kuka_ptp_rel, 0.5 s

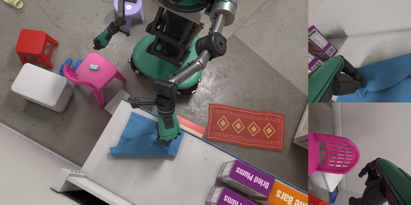R joints -28 36 -17 102 -60 -47 46, 309 -399 577, 20 -76 -61, 96 26 -1, 34, tips 15 13 125, 15 80 126, 7 43 74, -10 40 66, -21 39 60. L joints 109 13 -52 36 28 -89 57, 747 254 1163, 19 -5 -98, -70 -71 -10, 0, tips 14 -44 125, 23 -46 124, 6 -53 127, -10 -41 57, -22 -42 51. Torso joints 212. Camera 909 293 2189, -25 -11 -96, -47 88 2

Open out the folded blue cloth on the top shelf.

R: GRIP(33.9)
L: PTP_REL {A1 0.11, A2 0.64, A3 0.22, A4 0.97, A5 -0.54, A6 1.11, A7 0.53}
L: SET_ring({ring_x -0.4, ring_y -1.0, ring_z -0.3})
